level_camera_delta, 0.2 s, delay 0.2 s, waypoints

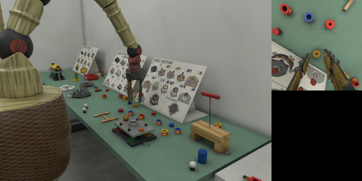R -9 398 1204, 0 100 0, -94 0 34, 43. Base. Camera 449, 0 28 96, 100 1 0

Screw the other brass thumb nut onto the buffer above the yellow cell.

R501505499 B500500500
